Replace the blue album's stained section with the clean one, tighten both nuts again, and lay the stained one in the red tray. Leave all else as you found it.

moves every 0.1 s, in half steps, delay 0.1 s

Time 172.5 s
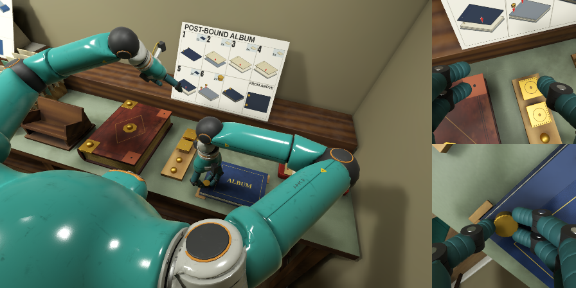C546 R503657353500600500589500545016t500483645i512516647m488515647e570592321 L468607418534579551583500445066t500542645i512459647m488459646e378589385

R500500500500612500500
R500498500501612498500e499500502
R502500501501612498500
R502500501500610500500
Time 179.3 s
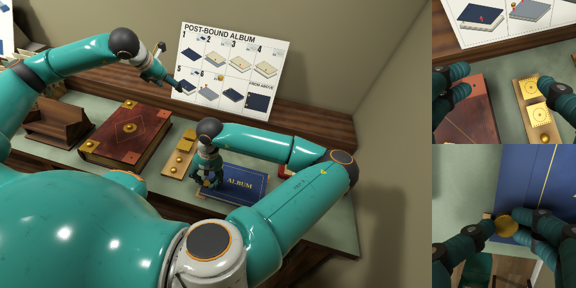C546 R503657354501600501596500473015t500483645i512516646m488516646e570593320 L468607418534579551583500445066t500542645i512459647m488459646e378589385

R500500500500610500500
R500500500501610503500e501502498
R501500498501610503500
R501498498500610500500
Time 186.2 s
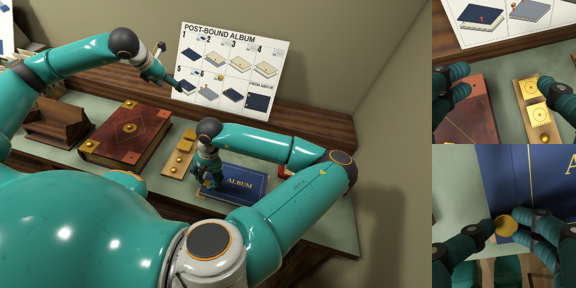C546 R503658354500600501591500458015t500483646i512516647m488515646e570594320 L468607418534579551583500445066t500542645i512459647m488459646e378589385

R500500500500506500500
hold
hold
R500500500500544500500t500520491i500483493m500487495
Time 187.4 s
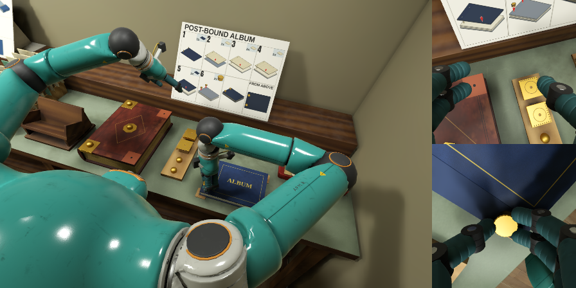C546 R504658354500600500537500407014t500483645i512515647m488515646e570595320 L468607418534579551583500445066t500542645i512459647m488459646e378589385

hold
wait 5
R500498500500528500500
R500498500500554500500
R500498500502560501500
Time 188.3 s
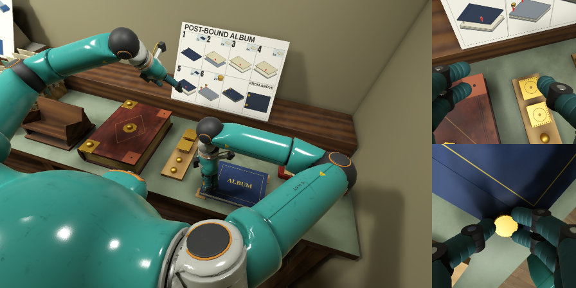C546 R504658354501600500529500404014t500484645i512515647m488515646e570595320 L468607418534579551583500445066t500542645i512459647m488459646e378589385

R501498498502556501500
R501498498500546500500
R500498500500532500500
R500498500500518500500
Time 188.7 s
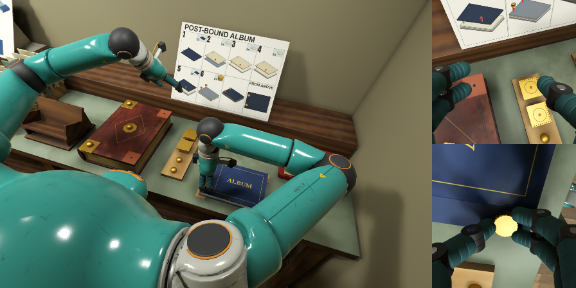C546 R504658354501600501487501401015t500483645i512515647m488515646e570597320 L468607418534579551583500445066t500542645i512459647m488459646e378589385

hold
hold
R500498500500526500500e502494501
R500498500499554502500
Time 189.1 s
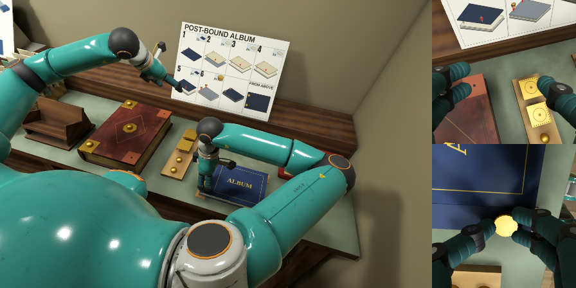C546 R504658354501600501482501402015t500483645i512515647m488515646e570597320 L468607418534579551583500445066t500542645i512459647m488459646e378589385

R501498498499562502500
R501498498502556501500
R501498498502544501500
R498498499500532500500
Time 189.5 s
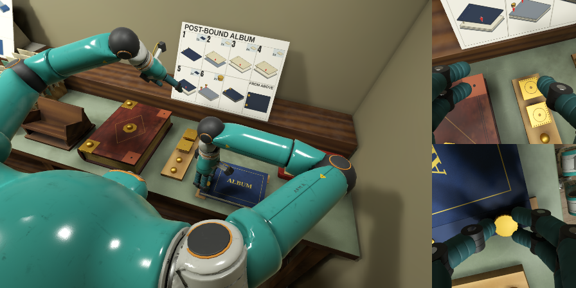C546 R504658354500600500445500417015t500484645i512515647m488516646e570597320 L468607418534579551583500445066t500542645i512459647m488459646e378589385

R497498501500518500500
Ri500486493m500484493
R498498499500502500500
hold
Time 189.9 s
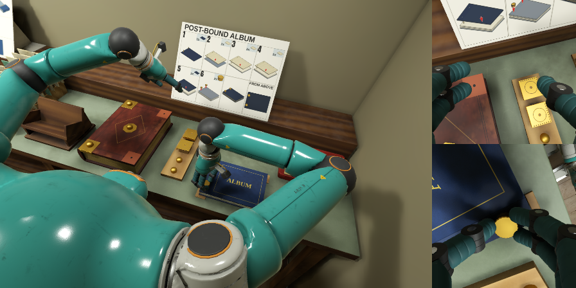C546 R504657354500600501433501426014t500483645i512513646m488516646e570597319 L468607418534579551583500445066t500542645i512459647m488459646e378589385

hold
R498498499500502500500t500516493i500490496m500487496
R498498499500496500500t500506498i500496499m500496499
R498498499500460500500t500499500i500501500m500501500
R497500501498422499500t500498500i500502500m500502500
R499500502498404499500t500497500i500503500m500504500e498488504
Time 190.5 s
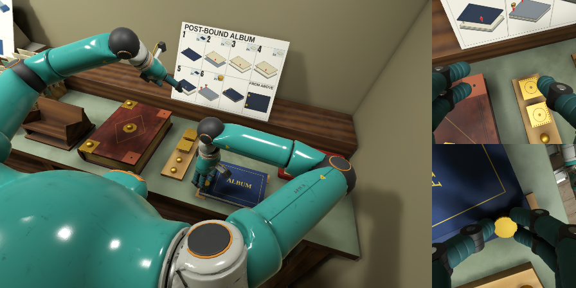C546 R504657354500600501442501419016t500482646i512514647m488517646e570597320 L468607418534579551583500445066t500542645i512459647m488459646e378589385

R500500500500400500500t500497500i500504500m500505500
R500500500501400498500t500496499i500506499m500503500
R500500500501398498500t500497500i500505500m500502500
R500500500500398500500t500499500
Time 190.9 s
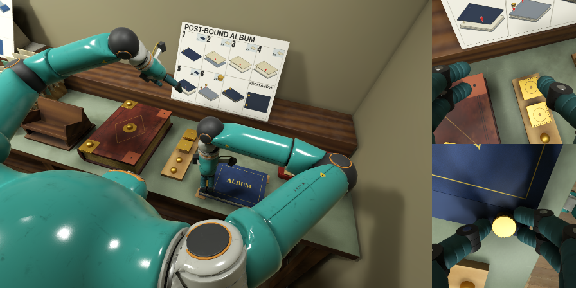C546 R503657354500600501520500402026t500477646i512519646m488521646e570595320 L468607418534579551583500445066t500542645i512459647m488459646e378589385

R500500500500400500500
R498500499501400498500
R498500499501400498500t500505500i500496500m500496500e498488504
R498500499498398499500t500506500i500495500m500495500
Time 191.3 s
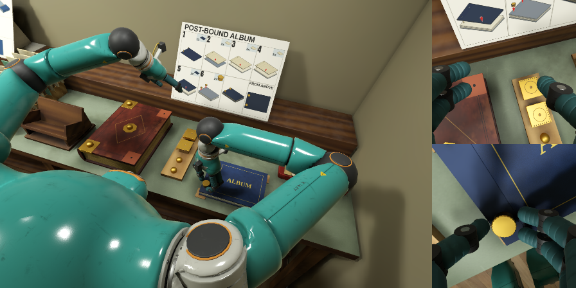C546 R503657354500600501576500435028t500477646i512522647m488522646e570595320 L468607418534579551583500445066t500542645i512459647m488459646e378589385

R500500500498398499500t500506500
R500500500501400498500t500501500i500495500m500495500
R501500498501406498500i500495500m500495500
R503500499500440500500t500503499i500499500m500499500
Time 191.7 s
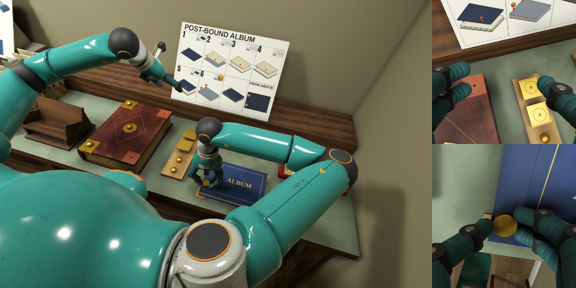C546 R503657354501600501599499513019t500481646i512517647m488517647e570593321 L468607418534579551583500445066t500542645i512459647m488459646e378589385

Rt500510496i500496498m500497498
R500500500t500516494i500492496m500493497
Rt500519492i500489495m500490496
hold
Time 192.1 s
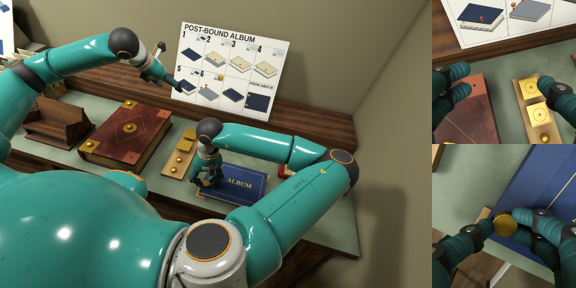C546 R503658354500600501595500531015t500483645i512516646m488515646e570593320 L467607418534579551583500445066t500542645i512459647m488459646e378589385

Ri500488496
R500498500500504500500t500519492i500486495m500488496
R500498500500528500500t500522489i500483493m500485494
R502498501500550500500t500523489
R502498501500548500500i500482493m500484493
